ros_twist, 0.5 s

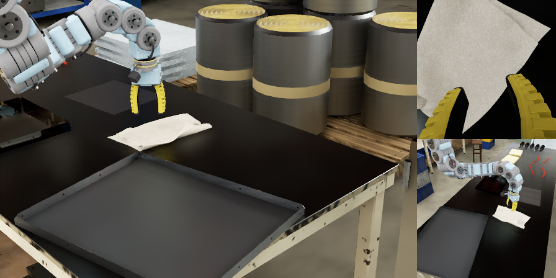R 598 130 63, 1 0 -100, -71 71 0, 54. Camera -415 -1233 729, 61 67 -41, 73 -68 -2

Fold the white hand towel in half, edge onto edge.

twist: {linear: {x: -0.077, y: 0.022, z: -0.001}, angular: {x: 0.00, y: 0.00, z: 0.71}}
gripper: {position: 0.052}
